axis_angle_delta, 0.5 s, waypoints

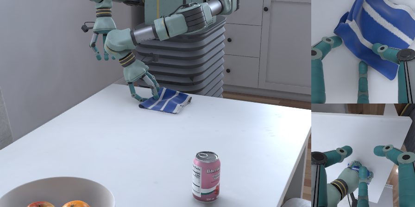R 446 -139 143, 25 16 -95, -85 51 -13, 45, tips 0 -31 147, 26 15 146, -26 15 147. L 491 72 24, -20 49 -85, 56 77 31, 52, tips 0 27 147, 44 -25 149, -21 -12 145. Camera 2134 827 657, -86 -39 -34, -41 91 -1

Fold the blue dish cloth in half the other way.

right position: 0.0 0.0 0.0; gripper: 4.5; thumb: 0.0 -0.1 0.0; index: 0.0 0.0 0.1; middle: 0.0 0.0 0.0
left position: 0.0 -1.1 1.7; rotation: 0.07 0.85 0.53 6.3; gripper: 6.6; thumb: 0.0 1.1 0.0; index: -1.1 0.6 -0.3; middle: -1.9 -1.2 0.2
